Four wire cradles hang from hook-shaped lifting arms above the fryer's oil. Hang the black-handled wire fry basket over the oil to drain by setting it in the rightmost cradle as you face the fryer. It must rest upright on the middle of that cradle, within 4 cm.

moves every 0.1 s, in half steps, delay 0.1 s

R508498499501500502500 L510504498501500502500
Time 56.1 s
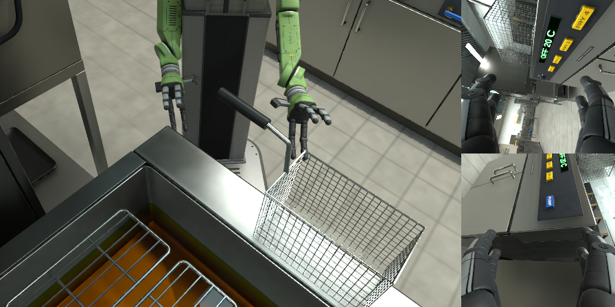C551 R478727466520524405489404474126t518426647i518574647m482574647r482426647e467642557 L571702431511499401481598497126t518574647i518426647m482426647r482574647e559657554

L507502497t500494500i500506500m500506500r500494500
L506500493t500488500i500511500m500511500r500489500
L504496488500502500500t500489500i500511500m500511500r500489500
L501494480500504500500t500491499i500511499m500511499r500489499
L499492475501506502500t500494500i500511500m500511500r500489500
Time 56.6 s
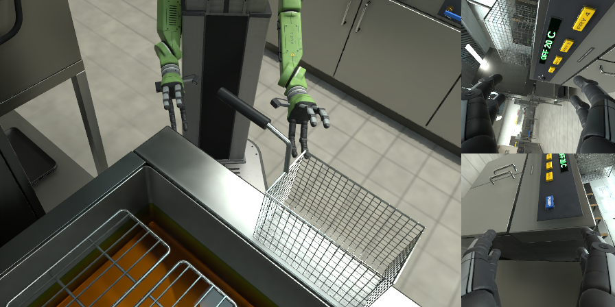C551 R478727466520523405489404474126t518426647i518574647m482574647r482426647e467642558 L570700429509499400482598498108t518562647i518438647m482438647r482562647e561657554

L497488471500508500500t500495500i500511500m500511500r500489500
L494484468502508499500t500495500i500512500m500512500r500488500
L490480463502510499500t500493500i500511500m500511500r500489500
L484476461502510499500t500492500i500511500m500511500r500489500
L483472457502510499500t500491500i500505500m500505500r500495500
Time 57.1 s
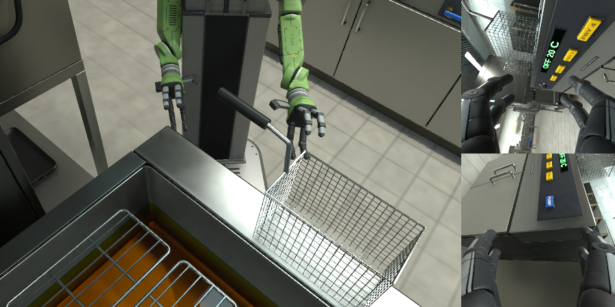C551 R478727466520523405489404474126t518426647i518574647m482574647r482426647e467642558 L566695420502500400483599499082t518552647i518455647m482455647r482545647e561660551

L478470457502512499500t500491500i500505500m500505500r500495500
L477464458500512500500t500491500i500504500m500504500r500496500
L476460456502510499500t500502500i500503500m500503500r500497500
L474456457502510499500t500493499i500517497m500517497r500483497
L475460465502510499500t500497500i500501500m500501500r500499500
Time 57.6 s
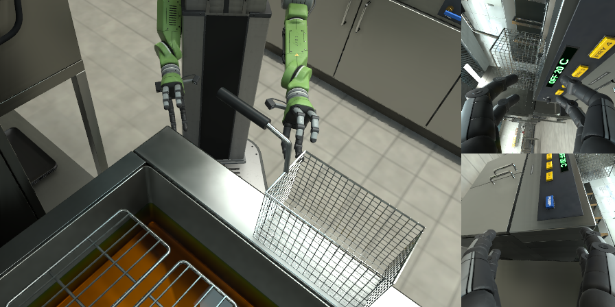C551 R478727466520523405489404474126t518426647i518574647m482574647r482426647e467642557 L558685409492501400485599502066t518543647i518462647m482462647r482538647e566663545

L480464471502508499500t500490499i500509499m500509499r500491499
L486468475502508499500t500499500i500493501m500493501r500507501
L483464474502508499500
L478454472500510500500
L477448475500510500500
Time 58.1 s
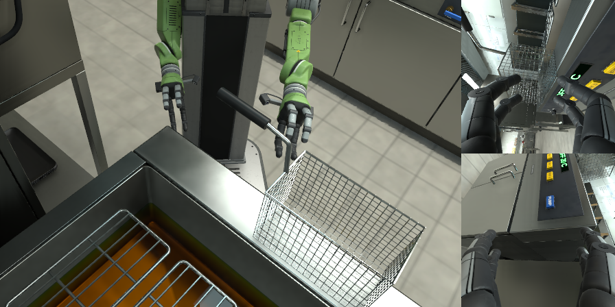C551 R478727466520524405489404474126t518426647i518574647m482574647r482426647e467642557 L550674401485502401487599504057t518537646i518464646m482464646r482536646e570666539

L482454481502508499500
L484458487502506499500i500499500m500499500r500501500
Re501500504 L482456488500506500500e507408480
L480446487500506500500e508416477
Re501500502 L473430485500508500500e508450471
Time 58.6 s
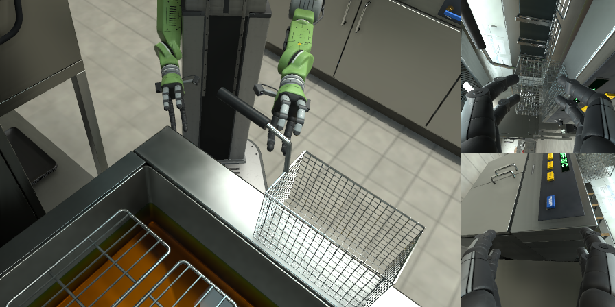C551 R478728466520524405489404474126t518426647i518574647m482574647r482426647e467642557 L543664396480504402489599506059t518538646i518462646m482462646r482538646e572665533

R508494499 L473426487500508500500e507494469
Re502500499 L479436496500506500500e507520474
L483440500500504500500e504522473
Re500498500 L486442503498504501500e502518473
L491448504e501510476
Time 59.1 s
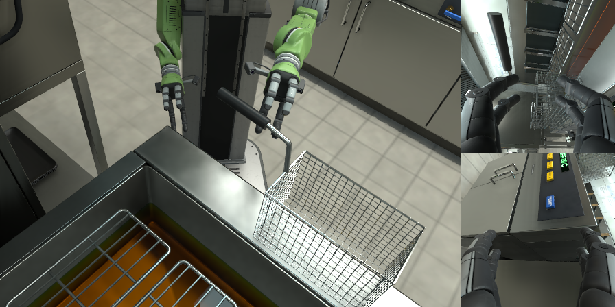C551 R478727466520524405489404474126t518426647i518574647m482574647r482426647e467642558 L533646393474504403490599507059t518538646i518462646m482462646r482538646e573662525

L493450505501504502500e499502477
L496454506
L499458507e500502483
L502466506e498506484
L505470507499502503500e499504486
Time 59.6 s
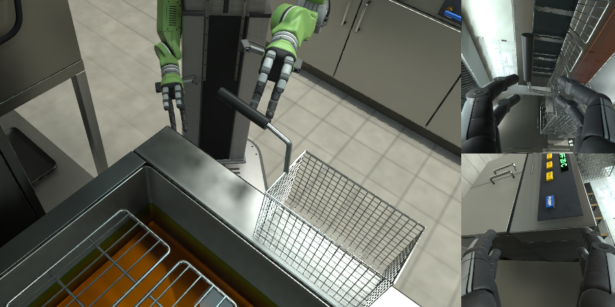C551 R478727466520524405489404474126t518426647i518574647m482574647r482426647e467642558 L528633395472504404490599507059t518538646i518462646m482462646r482538646e574663519

L507476506e499500492
L509480507e500498494
L511488506e499498496
L512494504e499498498
Le500498500
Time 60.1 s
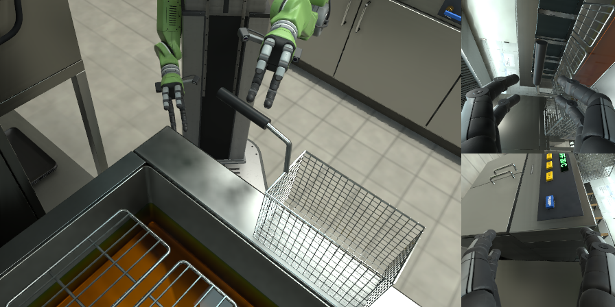C551 R478727466520524405489404474126t518426647i518574647m482574647r482426647e467642558 L527628396472504404490599507059t518538646i518462646m482462646r482538646e573664516

L513500501
hold
hold
R504500500 L513502501
R498498501
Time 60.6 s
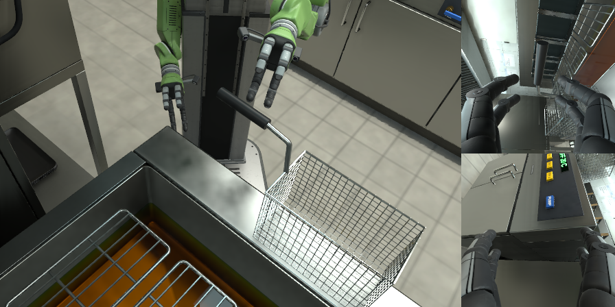C551 R478727466519524405489404474126t518426647i518574647m482574647r482426647e467642558 L527627396472504404490599507059t518538646i518462646m482462646r482538646e573664516

R493498499
R483500496
R476498488
R475500491
R480500493
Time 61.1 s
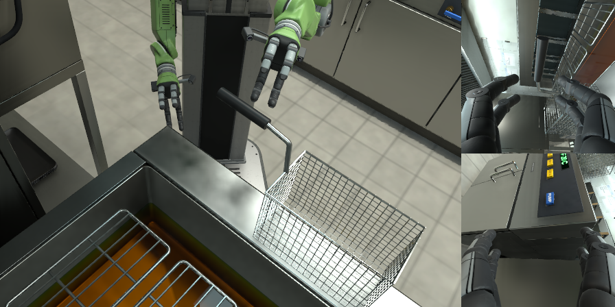C551 R474727466520524405490404474126t518426647i518574647m482574647r482426647e458642557 L529628396472503404489599507059t518538646i518462646m482462646r482538646e573663516

R489498494
hold
R501498497
hold
hold
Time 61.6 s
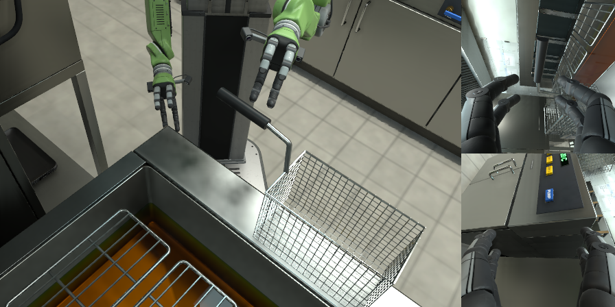C551 R471727465520524405490404474126t518426647i518574647m482574647r482426647e453642556 L529628396472503404489599507059t518538646i518462646m482462646r482538646e573664516

hold
R500500500
L500500496t500495500i500506500m500506500r500494500
L500500494500502500500t500489500i500511500m500511500r500489500
L497502488500504500500t500493499i500511498m500511498r500489498
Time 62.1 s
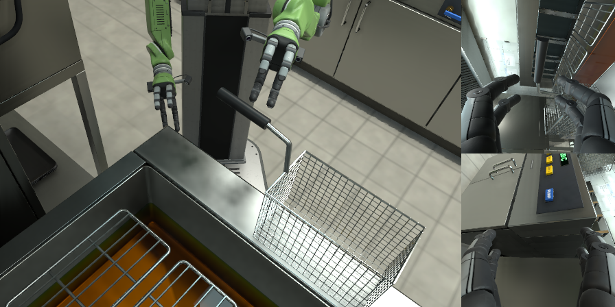C551 R471727465519524405489404474126t518426647i518574647m482574647r482426647e453642557 L528628396471503404489599507055t518535646i518465647m482465647r482535647e573664516

L495502483499506498500t500499500i500501500m500501500r500499500
L495502476499506498500t500498500i500502500m500502500r500498500
L493502473497506499500t500489498i500514497m500514497r500486497
L493502471497508499500t500499500i500501500m500501500r500499500
L491502471497508499500t500497499i500505499m500505499r500495499
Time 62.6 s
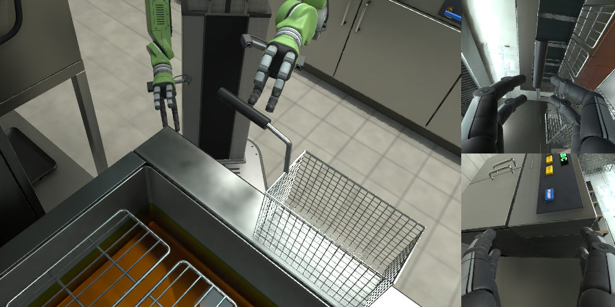C551 R471727465519524405489404474126t518426647i518574647m482574647r482426647e453642557 L527628390466502406491599506030t518524645i518478645m482478645r482522645e570664512

L492502469497508499500t500503502i500494502m500494502r500506502
L490502470499508498500t500501501
L491502471499506498500
L491502473500504500500
L492502475500502500500
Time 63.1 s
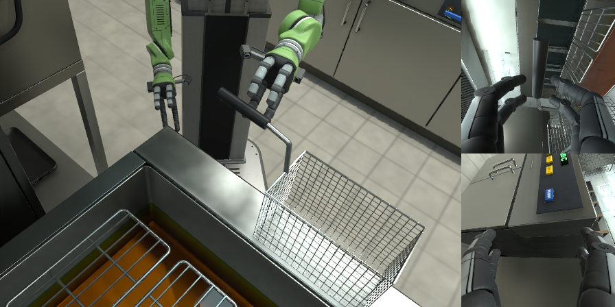C551 R471727465519524405489404474126t518426647i518574647m482574647r482426647e453642557 L524629383460501408492600505037t518527647i518473646m482473646r482527646e566666504

L492502480500502500500
L494502485
L498502490
L498500494
hold
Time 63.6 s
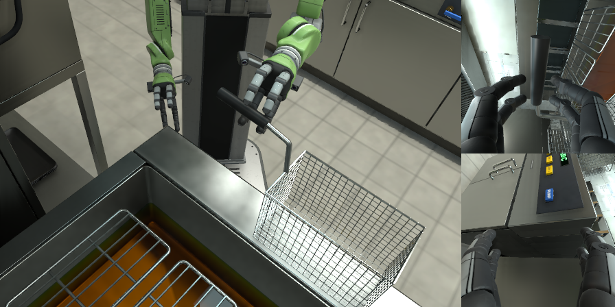C551 R471727465519524405489404474126t518426647i518574647m482574647r482426647e453642557 L522629378459501409492600505038t518527647i518473647m482473647r482527647e565666500

hold
L502500499
hold
Lt500495500i500505500m500505500r500495500
hold
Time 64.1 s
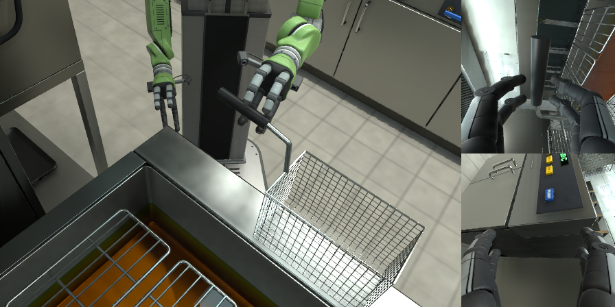C551 R471727465519524405489404474126t518426647i518574647m482574647r482426647e453642557 L522629378459501409492600505038t518527647i518473647m482473647r482527647e565666499

Lt500495500i500505500m500505500r500495500
Lt500495500i500505500m500505500r500495500
Lt500495500i500505500m500505500r500495500
Lt500495500i500505500m500505500r500495500
Lt500495500i500505500m500505500r500495500
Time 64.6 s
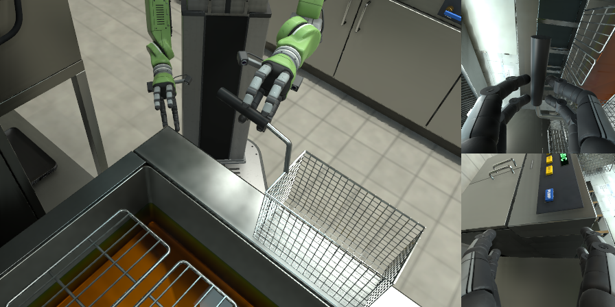C551 R471727465519524405489404474126t518426647i518574647m482574647r482426647e453642557 L522629378459501409492600505021t518518647i518481647m482481647r482519647e565666499

Lt500495500i500505500m500500499r500495500
Lt500501500i500500499r500495500
Lt500501500m500499500r500498500
Lt500488495i500518493m500518494r500485494
Lt500476489i500533484m500533485r500470484
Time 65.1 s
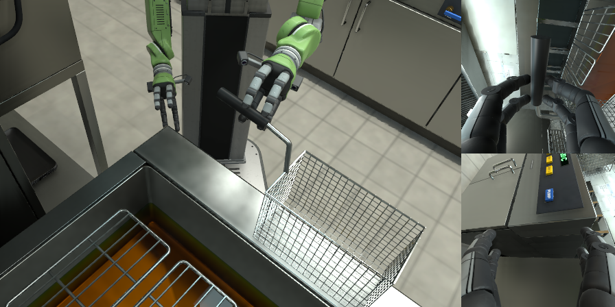C551 R471727465519524405489404474126t518426647i518574647m482574647r482426647e453642557 L522629378459501409492600505020t518517647i518481646m482480646r482515647e565666499

Lt500469483i500543474m500542475r500460473
Li500541475
hold
Lr500462475
Lt500471483
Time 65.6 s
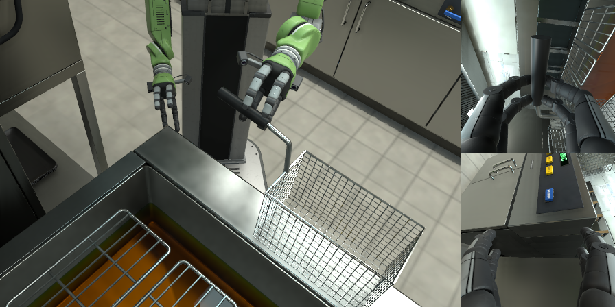C551 R471727465519524405489404474126t518426647i518574647m482574647r482426647e453642557 L522629378460501409492600505014t519514646i518484646m482484646r482513646e565666499

hold
hold
hold
hold
hold
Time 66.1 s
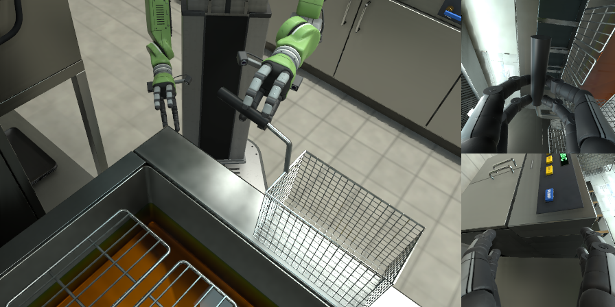C551 R471727465519524405489404474126t518426647i518574647m482574647r482426647e453642557 L522629378460501409493600504014t519514646i518484646m482484646r482513646e565666499

L499498498
L499494498499502498500
L499488498
L500482500497500499500
L500478500497500497500
L500476500497502497500
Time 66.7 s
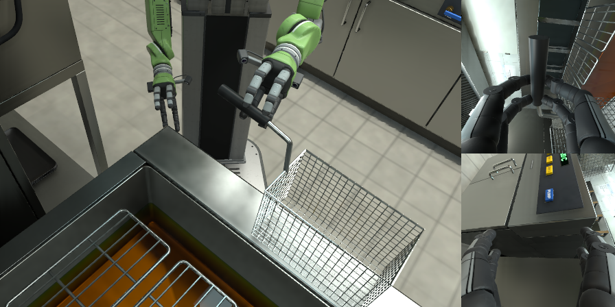C551 R471727465519524405489404474126t518426647i518574647m482574647r482426647e453642557 L522627378460501408494600504013t519514646i518484646m482485646r482514646e565666498

L501474502497502497500i500541474m500537477r500461476
L499472503
L498472501497502497500t499472484i500542473m500534479r500460474
L499474498497502497500
L499478498r500461475
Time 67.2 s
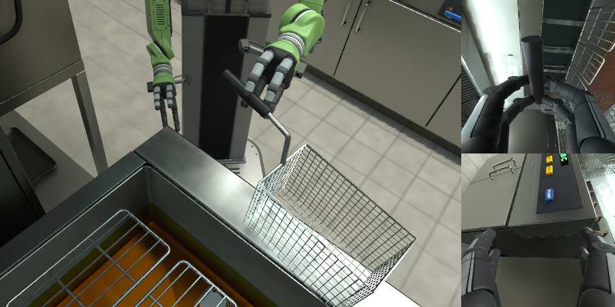C551 R471727465519524405489404474126t518426647i518574647m482574647r482426647e453642557 L522620378459500409495600503013t519512645i518483647m482488645r482514646e564664496

L500478500
L501484502
L501490502t499475486m500533480
L498494501494500496500
hold
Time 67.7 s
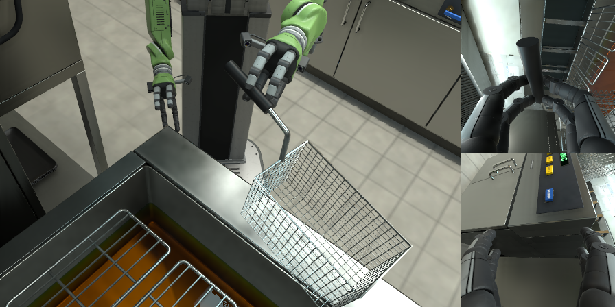C551 R471727465519524405489404474126t518426647i518574647m482574647r482426647e453642557 L522617378459501409495600503013t519511645i518483647m482488645r482515646e563663493

L500496500
Lt499476487i500544470
L501498502
L499500503
L498502505t499482490i501539473m501534478r501461476
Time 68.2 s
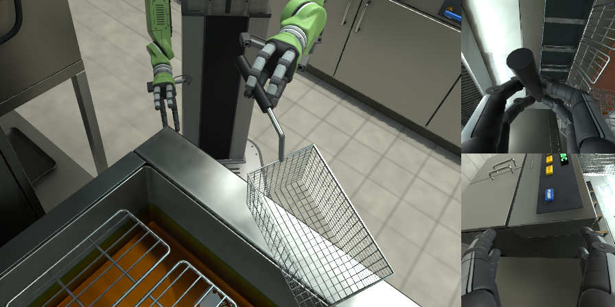C551 R471727465519524405489404474126t518426647i518574647m482574647r482426647e453642557 L522617378460500408496600502000t519502641i518493643m482489645r482515646e563663493

L497506508495502498500t500485490i500530480m500532478r500462475
L496512510493502499500t499483489i500533478m500525483r500466479
L494518513492502501500
L494520513492502501500
L494524513494502500500
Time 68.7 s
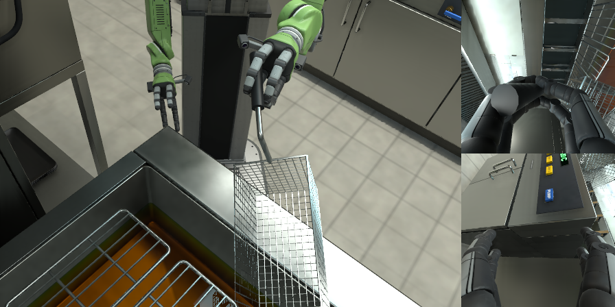C551 R471727465519524405489404474126t518426647i518574647m482574647r482426647e453642557 L522619381460497408497600497000t519502641i518492644m482498641r482507643e564665497

L494526513494502500500m500526483
L494530513494502500500
L494530513494502500500t499483490
L494532511494502500500m500527482
L495532509496502500500
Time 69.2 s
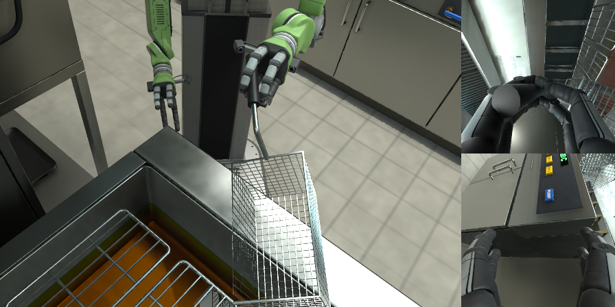C551 R471727466519524405489404474126t518426647i518574647m482574647r482426647e453642557 L521623386461491409498600491000t519501642i518492644m482497641r482506643e567667505

L496526506496502500500t500482489i500535476r500467478
L495526504497502499500
L496522501m500528482r500466478
L497518497500502500500i500536476
Lm500528481
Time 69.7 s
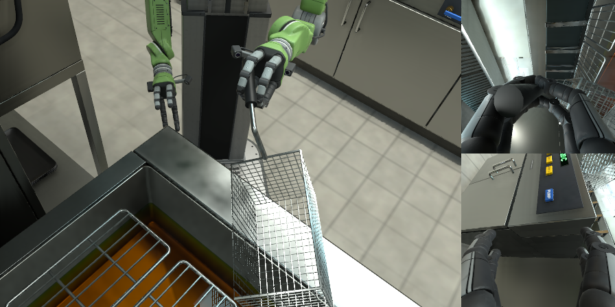C551 R471727466519524405489404474126t518426647i518574647m482574647r482426647e453642557 L520627389461487409498599487000t519501642i518492645m482497641r482506643e570667510

L498514494r500466477
Lt499482488i500537475m500529481
hold
L499512492505500502500i500536475m500528481
L501512493t500489494i500528484m500521489r500475486
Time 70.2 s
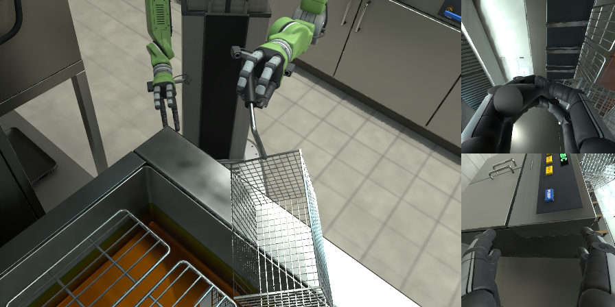C551 R471727466519524405489404474126t518426647i518574647m482574647r482426647e453642557 L520627390461486409498599486000t519501642i518492645m482497642r482506643e570668511

L504512494503502503500t500502501i500510496m500504500r500493497
L510510494502502506500t500512504i500496501m500490504r500507502
L515508494503502507500t499513504i500494501m500489504r500508502
L519508494502502510500i500495501m500488505
L525504497500502511500t500504501i500498500m500488505
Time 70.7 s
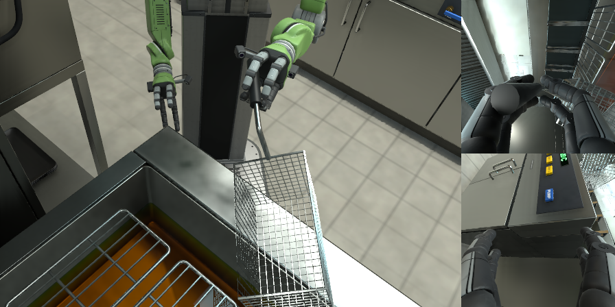C551 R471727466519524405489404474126t518426647i518574647m482574647r482426647e453642557 L523628390461486409492599488012t518512646i518484647m482493643r482512646e570667512

L530500499498500512500m500488505
L530500501499500513500i500504498m500488504
L530498501498500516500i500506498m500487505
L532498500498500516500i500507497m500486505
L533498502498500516500i500508497m500485505
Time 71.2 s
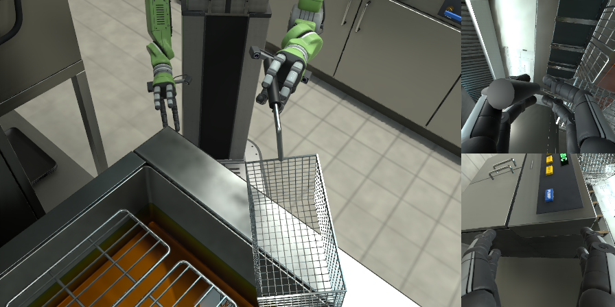C551 R471727465519524405489404474126t518426647i518574647m482574647r482426647e453642557 L531628390464481409480597487019t519514646i518480648m482491644r482514646e569668516

L533500502498500516500i500510497m500484505
L531500503497500514500m500483505
L529502503497502514500i500512496m500482506
L527502502497502514500i500512496m500481506
L523504499498500512500i500512495m500481506
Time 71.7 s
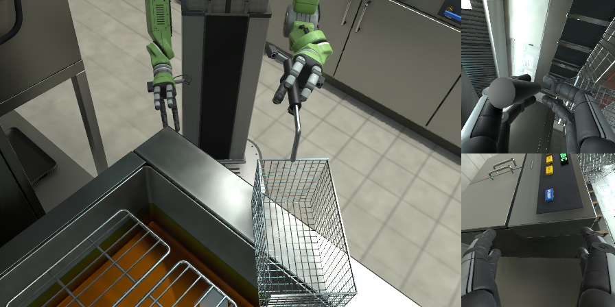C551 R471727465519524405489404474126t518426647i518574647m482574647r482426647e453642557 L541628391467475409466593486014t519514646i518485647m482483648r482514646e566671519

L521504498497500510500i500501500m500502499
L519504499499500509500i500495502m500510497
L513504499500500506500m500512496
L508504499i500495502
Li500498501m500504499
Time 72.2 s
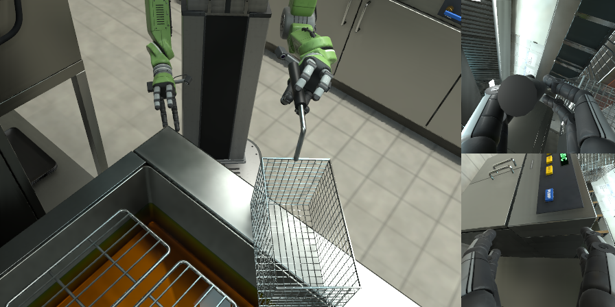C551 R471727465519524405489404474126t518426647i518574647m482574647r482426647e453642557 L545629391469471409459590486012t519515646i518487646m482483647r482515646e564673520

hold
L502500499
hold
Lt499503500i500497500m500497500r500503500
Lt499510500i500492500m500491500r500508500
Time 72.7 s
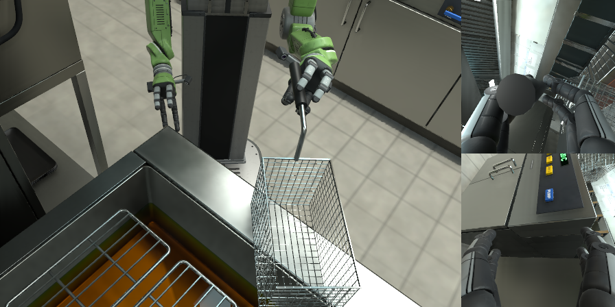C551 R471727465519524405489404474126t518426647i518574647m482574647r482426647e453642557 L545629391469471409459590486014t519515647i518485647m482485647r482515646e564673520

Lt499517500i500486500m500486500r500514500
Lt500517500i500483500m500483500r500517500
Lt501516500i500481500m500482500r500518500
Lt501515500i500481500m500481500r500519500
Lt500513500i500484500m500484500r500516500
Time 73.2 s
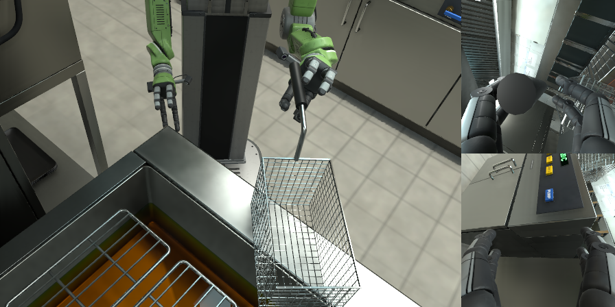C551 R471727465519524405489404474126t518426647i518574647m482574647r482426647e453642557 L546629391469471409459590485056t518537647i518465647m482465647r482535647e564673520

hold
hold
hold
hold
hold
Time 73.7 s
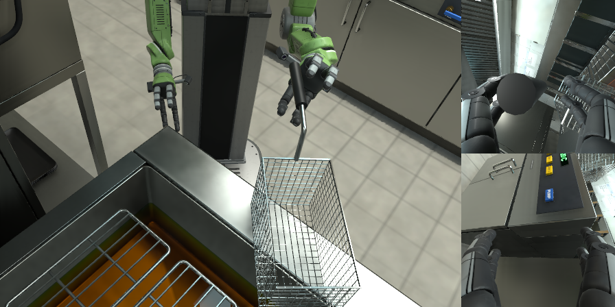C551 R471727465519524405489404474126t518426647i518574647m482574647r482426647e453642557 L546629391469471409459590485079t518548647i518452647m482452647r482548647e564673520

hold
hold
hold
hold
hold
hold
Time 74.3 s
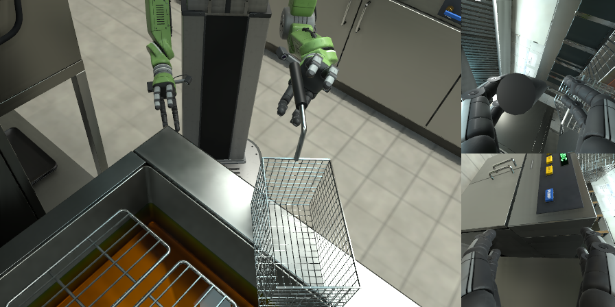C551 R471727465519524405489404474126t518426647i518574647m482574647r482426647e453642557 L545629391469471409459590485079t518548647i518452647m482452647r482548647e564673520

hold
L503502503
L506502510
L509504518498498501500
L513508527
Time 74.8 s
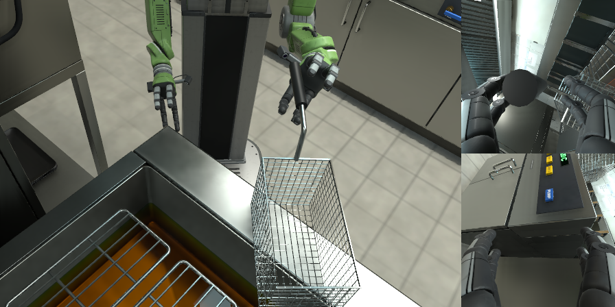C551 R471727465519524405489404474126t518426647i518574647m482574647r482426647e453642557 L546630393469471409459590485079t518548647i518452647m482452647r482548647e564673521

L516510535500498500500
L518514540501496502500
L516518545500496500500
L515522548500494500500e487472564
L513524549500494500500e487464565
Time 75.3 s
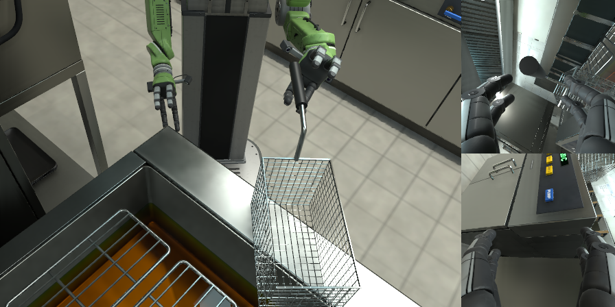C551 R471727465519524405489404474126t518426647i518574647m482574647r482426647e453642557 L551633404472471408460590484079t518548647i518452647m482452647r482548647e561670534

L511528549500494500500e484462562
L510530546e486464557
L506528543498496501500e490464549
L504526537498496501500e497468542
L504524531500496500500e501472534
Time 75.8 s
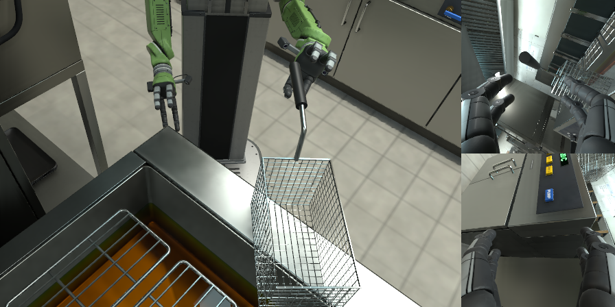C551 R471727466519524405489404474126t518426647i518574647m482574647r482426647e453642556 L553641418477471407460590482080t518548647i518452647m482452647r482548647e558660550

L502518521500496500500e503480523
L503512512
hold
hold
hold
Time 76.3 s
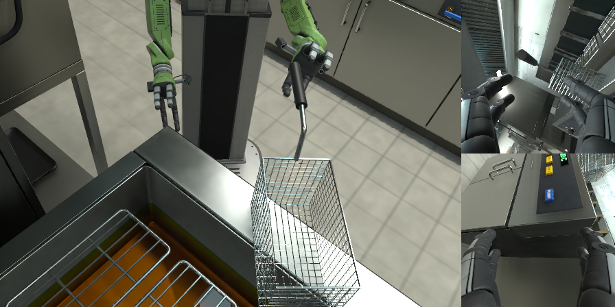C551 R471727466519524405489404474126t518426647i518574647m482574647r482426647e453642556 L554644422479471407460590481080t518548647i518452647m482452647r482548647e558655556

hold
hold
hold
hold
R498492494497500499500 L499500496
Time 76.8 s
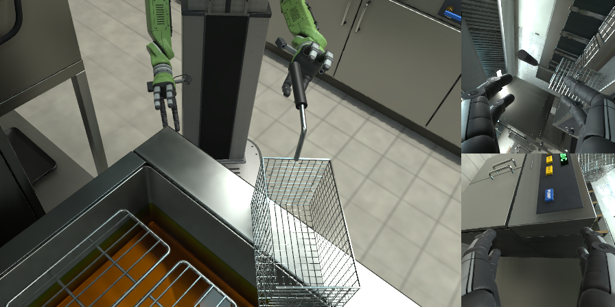C551 R471727466519524405489404474126t518426647i518574647m482574647r482426647e453642556 L554644422479471407460590481080t518548647i518452647m482452647r482548647e558655556

R496482491495502498500
R494470485491504495500
R493462481489504494500
R489452478484506493500
R486440475482508492500 L501502497
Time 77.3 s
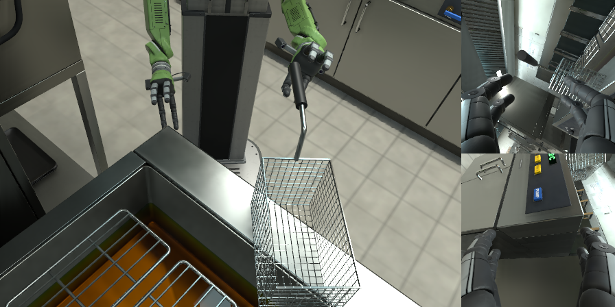C551 R470719462518516403485403481126t518426647i518574647m482574647r482426647e452641557 L553644422479471407460590481080t518548647i518452647m482452647r482548647e559655556

R483430473479508491500
R480422471478510489500
R478420472476510488500
R477418470476512488500
R475418471476512488500
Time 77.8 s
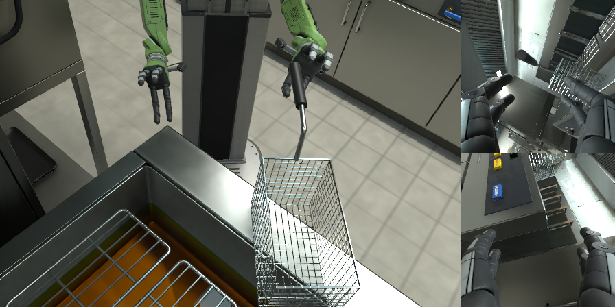C551 R464699455510495401475403502126t518426647i518574647m482574647r482426647e447638558 L554644422479471407460590481080t518548647i518452647m482452647r482548647e558655556

R475420471476512488500
R477422468476512488500
R476420467476514488500
R476420467478514489500
R477420468478516487500 L501500497
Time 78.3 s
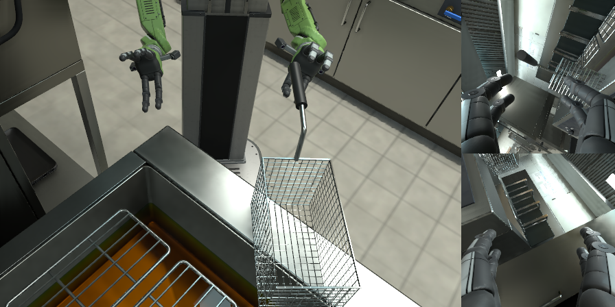C551 R457676447497473404466410526126t518426647i518574647m482574647r482426647e441636557 L553644422479471407460590481080t518548647i518452647m482452647r482548647e558655556

R476420467478516487500
R477420464480516487500
R478424461481516486500
R479426459483518483500
R482426455484518481500e514540481
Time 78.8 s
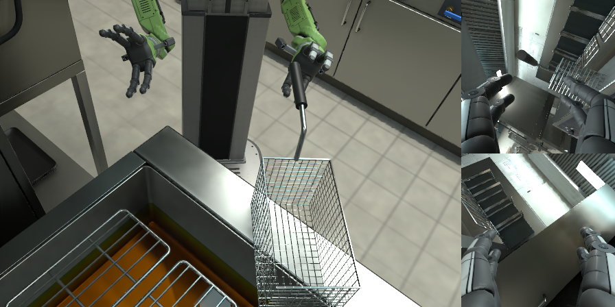C551 R451654438479457412461421548126t518426647i518574647m482574647r482426647e435639552 L553644422479471407460590481080t518548647i518452647m482452647r482548647e558655556

R483428453485518478500e520546475
R488434449488516477500e505552459
R491442445491514473500
R499454438494510470500
R506462433497506467500
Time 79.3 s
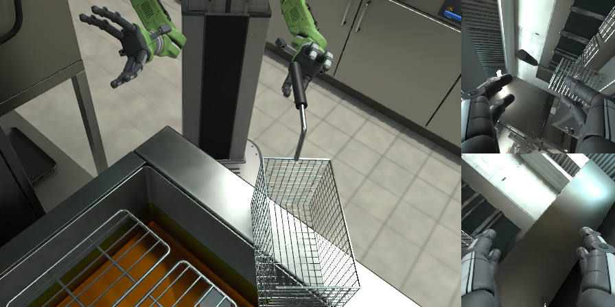C551 R446635424457455422453438563126t518426647i518574647m482574647r482426647e438652543 L554644422479471407460590481080t518548647i518452647m482452647r482548647e558656556

R516470427502502467500e528556413
R526476425504500468500e536552408
R534482424505496470500e543550403
R540484422505494470500e550546400
R545482418508492471500e556534398 Le500500500
